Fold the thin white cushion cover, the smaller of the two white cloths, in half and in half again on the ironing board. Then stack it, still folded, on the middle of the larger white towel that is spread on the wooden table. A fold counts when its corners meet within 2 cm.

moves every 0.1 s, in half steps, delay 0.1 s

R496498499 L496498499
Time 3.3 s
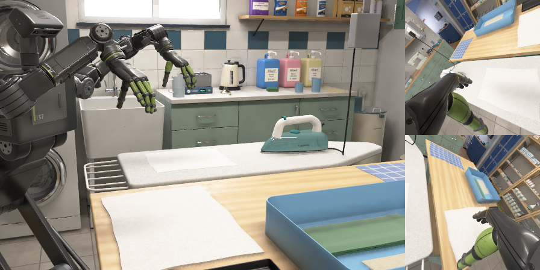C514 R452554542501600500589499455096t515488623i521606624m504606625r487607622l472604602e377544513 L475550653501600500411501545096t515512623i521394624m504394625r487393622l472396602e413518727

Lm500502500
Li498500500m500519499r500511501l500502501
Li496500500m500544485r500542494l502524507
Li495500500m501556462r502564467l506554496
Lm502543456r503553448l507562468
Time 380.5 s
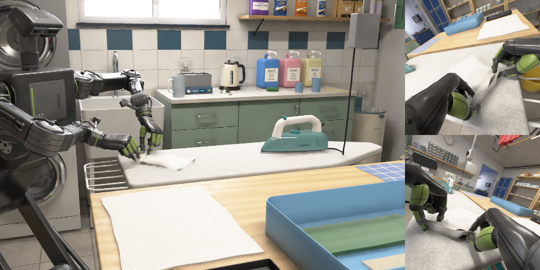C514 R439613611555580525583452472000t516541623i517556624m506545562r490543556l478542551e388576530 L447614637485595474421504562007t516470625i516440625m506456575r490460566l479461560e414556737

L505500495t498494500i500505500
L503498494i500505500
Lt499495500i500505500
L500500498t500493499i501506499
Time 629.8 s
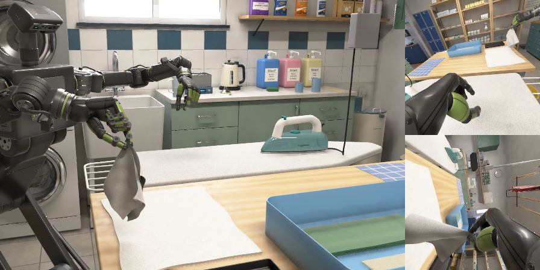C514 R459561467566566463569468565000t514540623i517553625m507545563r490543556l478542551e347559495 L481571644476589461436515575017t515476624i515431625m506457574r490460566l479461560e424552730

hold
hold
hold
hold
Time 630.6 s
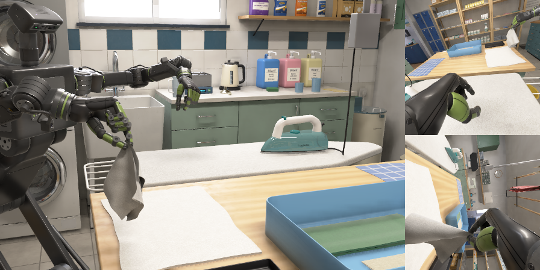C514 R459561467566566463569468565000t514540623i517553625m507545563r490543556l478542551e347559495 L481571644476589461436515575017t515476624i515431625m506457574r490460566l479461560e424552730

hold
hold
hold
hold
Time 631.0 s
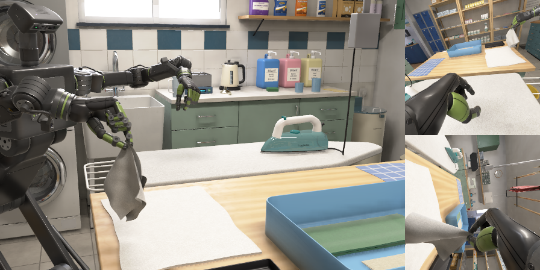C514 R459561467566566463569468565000t514540623i517553625m507545563r490543556l478542551e347559495 L481571644476589461436515575017t515476624i515431625m506457574r490460566l479461560e424552730

hold
hold
hold
hold
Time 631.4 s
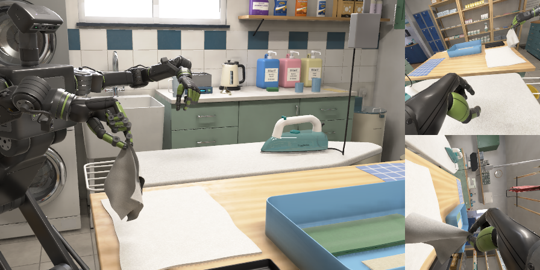C514 R459561467566566463569468565000t514540623i517553625m507545563r490543556l478542551e347559495 L481571644476589461436515575017t515476624i515431625m506457574r490460566l479461560e424552730

hold
hold
hold
hold
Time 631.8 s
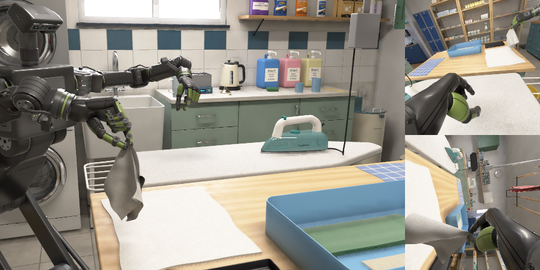C514 R459561467566566463569468565000t514540623i517553625m507545563r490543556l478542551e347559495 L481571644476589461436515575017t515476624i515431625m506457574r490460566l479461560e424552730

hold
hold
hold
hold
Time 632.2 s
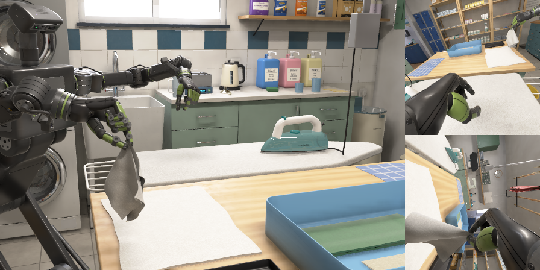C514 R459561467566566463569468565000t514540623i517553625m507545563r490543556l478542551e347559495 L481571644476589461436515575017t515476624i515431625m506457574r490460566l479461560e424552730

hold
hold
hold
hold
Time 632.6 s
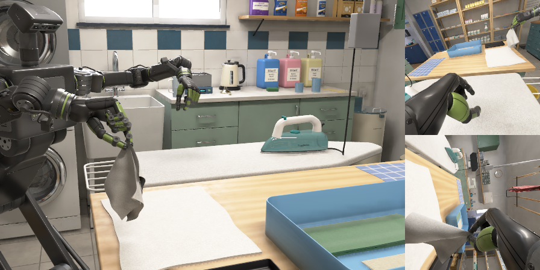C514 R459561467566566463569468565000t514540623i517553625m507545563r490543556l478542551e347559495 L481571644476589461436515575017t515476624i515431625m506457574r490460566l479461560e424552730

hold
hold
hold
hold
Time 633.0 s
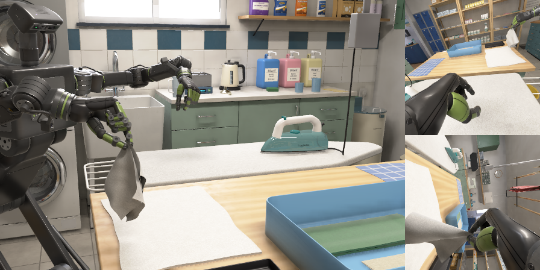C514 R459561467566566463569468565000t514540623i517553625m507545563r490543556l478542551e347559495 L481571644476589461436515575017t515476624i515431625m506457574r490460566l479461560e424552730

hold
hold
hold
hold
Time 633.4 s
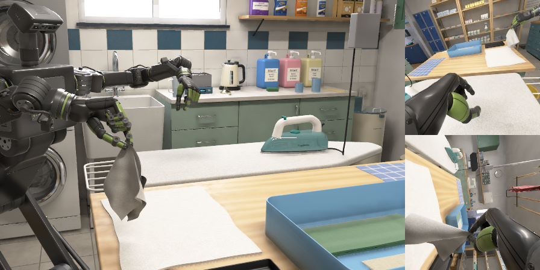C514 R459561467566566463569468565000t514540623i517553625m507545563r490543556l478542551e347559495 L481571644476589461436515575017t515476624i515431625m506457574r490460566l479461560e424552730

hold
hold
hold
hold
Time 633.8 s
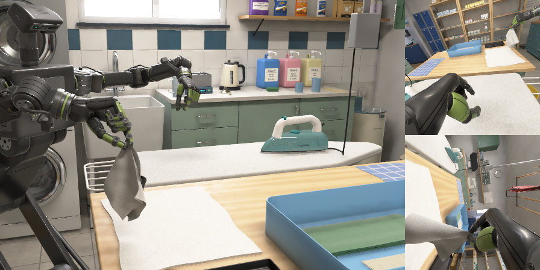C514 R459561467566566463569468565000t514540623i517553625m507545563r490543556l478542551e347559495 L481571644476589461436515575017t515476624i515431625m506457574r490460566l479461560e424552730

hold
hold
hold
hold
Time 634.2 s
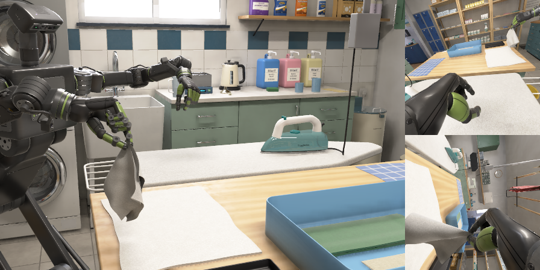C514 R459561467566566463569468565000t514540623i517553625m507545563r490543556l478542551e347559495 L481571644476589461436515575017t515476624i515431625m506457574r490460566l479461560e424552730

hold
hold
hold
hold
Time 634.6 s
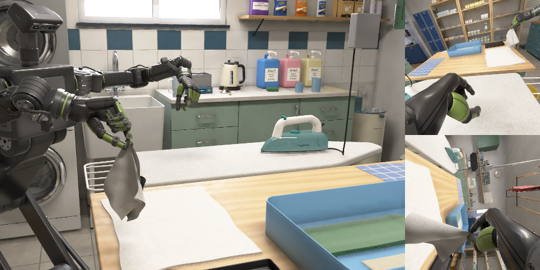C514 R459561467566566463569468565000t514540623i517553625m507545563r490543556l478542551e347559495 L481571644476589461436515575017t515476624i515431625m506457574r490460566l479461560e424552730

hold
hold
R505514507
R513528515
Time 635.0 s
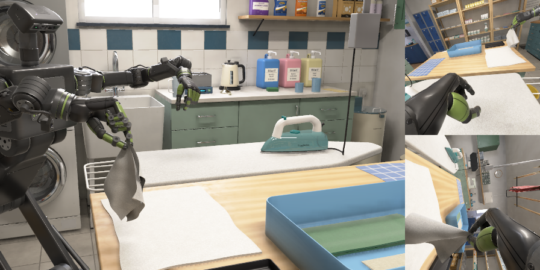C514 R459561467566566463569468565000t514540623i517553625m507545563r490543556l478542551e347559495 L481571644476589461436515575017t515476624i515431625m506457574r490460566l479461560e424552730

R520532524
R525526529
R528520532
R530520534498500502500e521502508
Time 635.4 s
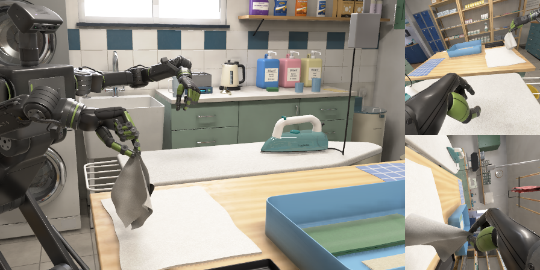C514 R463567471566566463569468565000t514540623i517553625m507545563r490543556l478542551e349562496 L481571643476589462436515575017t515476624i515431625m506457574r490460566l479461560e424552730

R532520537e523500508
R532520535495500503500e526502511
R534528537495500505500e530502512
R534528537493500507500
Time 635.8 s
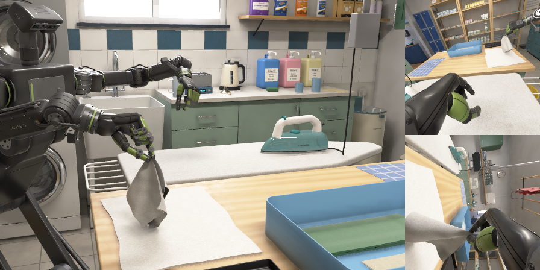C514 R471572479564566462569470566000t514540623i517553625m507545563r490543556l478542551e354562498 L481571644476589461436515575017t515476624i515431625m506457574r490460566l479461560e424552730

R534530537490500508500
R530528534490500508500
R516518521495500507500
hold
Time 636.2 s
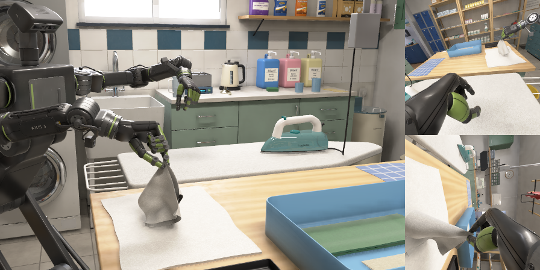C514 R478579486560568458571479567000t514540623i517553625m507545563r490543556l478542551e360562501 L481571644476589461436515575017t515476624i515431625m506457574r490460566l479461560e424552730

R496498499
hold
hold
hold
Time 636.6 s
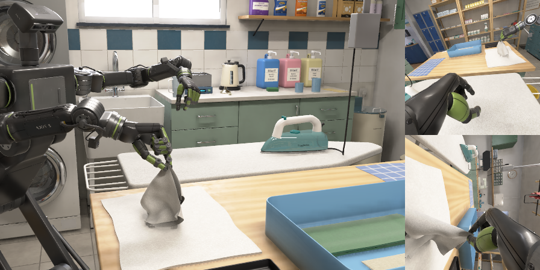C514 R479580487559568457571480567000t514540623i517553625m507545563r490543556l478542551e361562502 L481571644476589461436515575017t515476624i515431625m506457574r490460566l479461560e424552730

hold
hold
hold
hold
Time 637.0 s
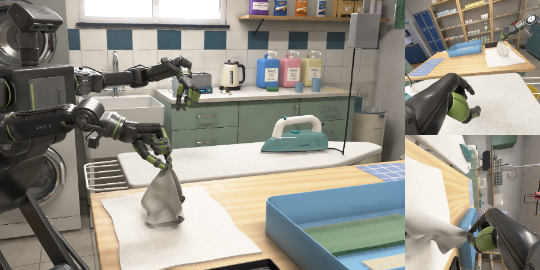C514 R479580487559568457571480567000t514540623i517553625m507545563r490543556l478542551e361562502 L481571644476589461436515575017t515476624i515431625m506457574r490460566l479461560e424552730

hold
hold
hold
hold
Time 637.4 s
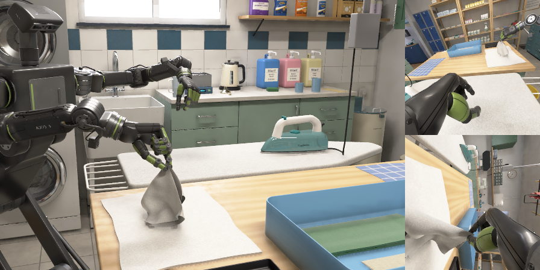C514 R479580487559568457571480567000t514540623i517553625m507545563r490543556l478542551e361562502 L481571644476589461436515575017t515476624i515431625m506457574r490460566l479461560e424552730

hold
hold
hold
hold
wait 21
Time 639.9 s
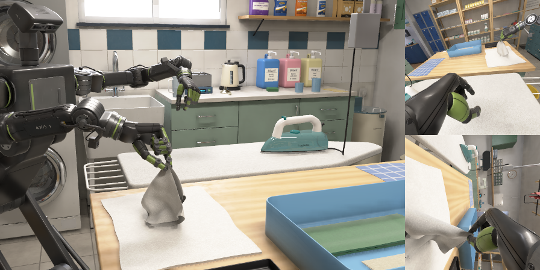C514 R479580487559568457571480567000t514540623i517553625m507545563r490543556l478542551e361562502 L481571644476589461436515575017t515476624i515431625m506457574r490460566l479461560e424552730

hold
hold
hold
hold
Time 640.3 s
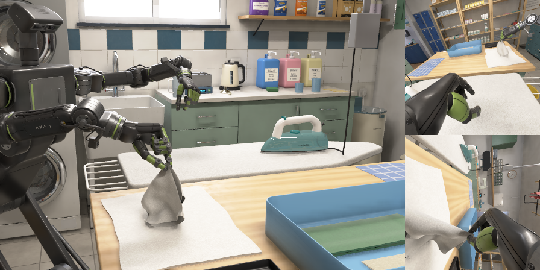C514 R479580487559568457571480567000t514540623i517553625m507545563r490543556l478542551e361562502 L481571644476589461436515575017t515476624i515431625m506457574r490460566l479461560e424552730

hold
hold
hold
hold
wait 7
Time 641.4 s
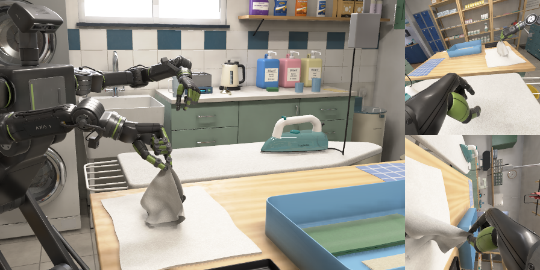C514 R479580487559568457571480567000t514540623i517553625m507545563r490543556l478542551e361562502 L481571644476589461436515575017t515476624i515431625m506457574r490460566l479461560e424552730

hold
hold
hold
hold
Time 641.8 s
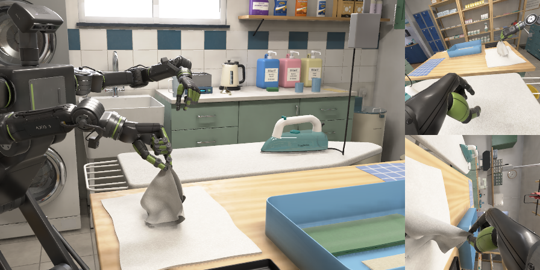C514 R479580487559568457571480567000t513540623i517553625m507545563r490543556l478542551e361562502 L481571644476589461436515575017t515476624i515431625m506457574r490460566l479461560e424552730

hold
hold
hold
hold
hold
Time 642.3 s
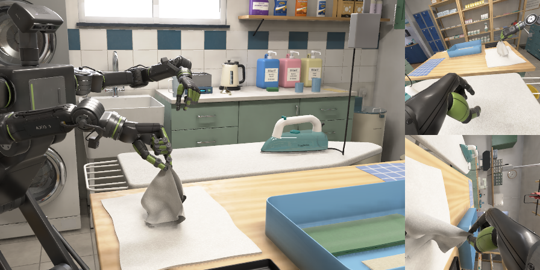C514 R479580487559568457571480567000t513540623i517553625m507545563r490543556l478542551e361562502 L481571644476589461436515575017t515476624i515431625m506457574r490460566l479461560e424552730

hold
hold
hold
hold
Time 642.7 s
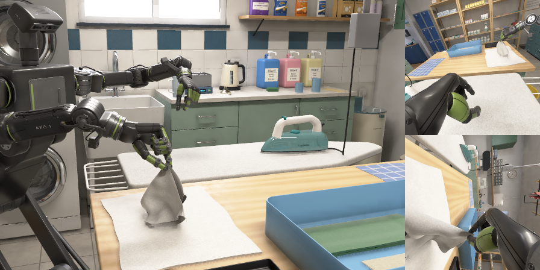C514 R479580487559568457571480567000t513540623i517553625m507545563r490543556l478542551e361562502 L481571644476589461436515575017t515476624i515431625m506457574r490460566l479461560e424552730

hold
hold
hold
hold
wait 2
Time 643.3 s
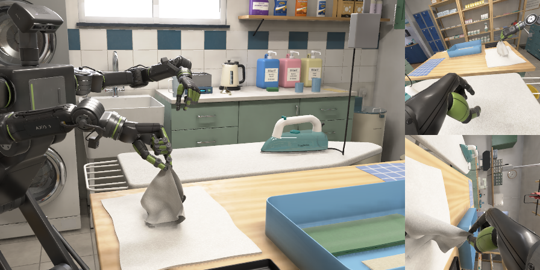C514 R479580487559568457571480567000t513540623i517553625m507545563r490543556l478542551e361562502 L481571644476589461436515575017t515476624i515431625m506457574r490460566l479461560e424552730

hold
hold
hold
hold
